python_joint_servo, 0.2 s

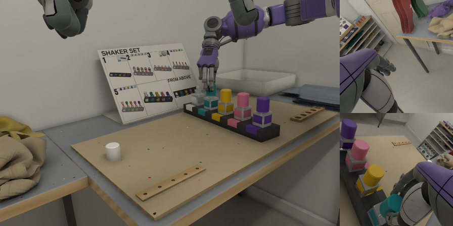R joints 103 80 -86 82 -54 75 96, 434 -414 124, -1 -1 -100, 21 98 -1, 28, tips 15 25 124, 24 68 125, 6 68 125, -11 43 56. L joints 104 77 -45 127 73 -103 60, 430 330 331, 0 0 -100, -94 -34 0, 96, tips 15 12 123, 21 -106 124, 4 -106 125, -13 -107 122. Torso joints 436. Base. Camera 389 512 318, 20 -93 -30, -98 -20 -5
right.servo_j([1.796, 1.401, -1.508, 1.425, -0.945, 1.309, 1.671])
right.gripper.move(0.028)
right.move_thumb(0.015, 0.025, 0.124)
right.move_index(0.024, 0.068, 0.125)
right.move_middle(0.006, 0.068, 0.125)
right.move_ring(-0.011, 0.043, 0.056)
left.servo_j([1.814, 1.344, -0.793, 2.209, 1.273, -1.793, 1.044])
left.gripper.move(0.096)
left.move_thumb(0.015, 0.012, 0.123)
left.move_index(0.021, -0.106, 0.124)
left.move_middle(0.004, -0.106, 0.125)
left.move_ring(-0.013, -0.107, 0.122)
torso.move(0.436)
base.move(0.000, 0.000, 0.000)

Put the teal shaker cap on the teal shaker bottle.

right.servo_j([1.755, 1.556, -1.506, 1.653, -1.044, 0.970, 2.134])
right.gripper.move(0.014)
right.move_thumb(0.015, 0.024, 0.124)
right.move_index(0.024, 0.067, 0.125)
right.move_middle(0.006, 0.067, 0.125)
left.servo_j([1.815, 1.342, -0.793, 2.208, 1.272, -1.795, 1.044])
